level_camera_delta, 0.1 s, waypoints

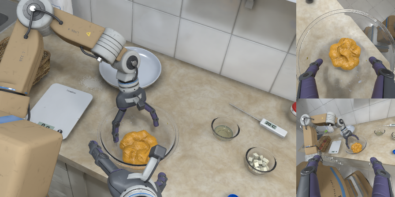R -4 563 346, -11 58 81, 89 42 -18, 126, tips 0 -74 146, 0 74 147. L 12 851 640, 17 93 -33, -88 0 -47, 122, tips 0 70 146, 0 -69 146. Camera 946, 4 74 67, 100 -6 0

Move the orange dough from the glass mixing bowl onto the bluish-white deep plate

R500500501 L504558490500499500501t500500501i500500500
